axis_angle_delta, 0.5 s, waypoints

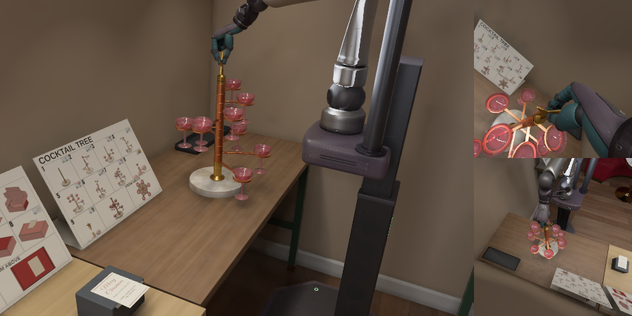R 505 10 494, -1 1 -100, 99 12 0, 0, tips 13 39 124, 24 51 125, 5 53 125, -10 43 56, -22 42 51. Base. Camera -151 1326 775, 37 -84 -41, -90 -42 6

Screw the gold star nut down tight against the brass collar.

position: 0.1 -0.2 0.0; rotation: 0.00 0.00 -1.00 24.6; thumb: 0.4 3.2 -1.6; index: -0.3 -1.1 -0.5; middle: 0.0 -1.2 -0.6; ring: 0.0 -0.1 0.0; little: 0.1 -0.1 0.2
base: 0.0 0.0 0.0
